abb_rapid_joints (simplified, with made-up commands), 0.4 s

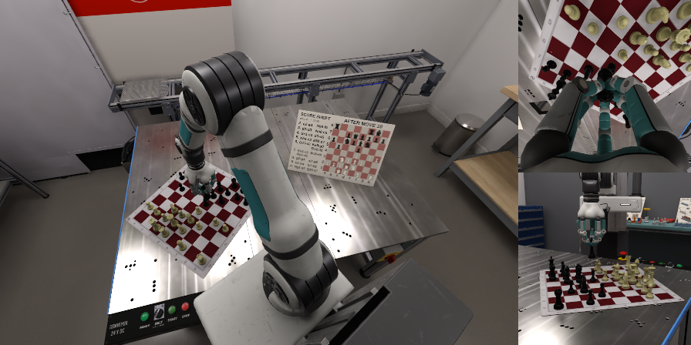R joints -2 31 113 1 36 -3, 543 22 154, 0 0 -100, 100 8 0, 10, tips 0 -12 146, 13 -4 146, 8 11 147, -8 11 147, -12 -4 147. Torso joints 762. Base. Camera 4 143 902, 50 -36 -78, -58 -81 0
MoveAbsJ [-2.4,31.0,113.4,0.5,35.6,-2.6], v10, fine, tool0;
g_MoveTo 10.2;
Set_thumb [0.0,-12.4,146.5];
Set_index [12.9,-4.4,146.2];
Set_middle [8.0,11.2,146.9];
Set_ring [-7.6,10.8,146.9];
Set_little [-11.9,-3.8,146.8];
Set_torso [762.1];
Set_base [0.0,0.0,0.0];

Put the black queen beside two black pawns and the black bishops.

MoveAbsJ [2.7,41.7,96.4,-0.2,41.4,-2.2], v300, fine, tool0;
g_MoveTo 0.0;
Set_thumb [0.0,-1.1,140.2];
Set_index [-1.2,0.2,137.4];
Set_middle [-2.3,-2.9,136.6];
Set_ring [2.4,-3.6,136.5];
Set_little [4.6,1.5,136.4];
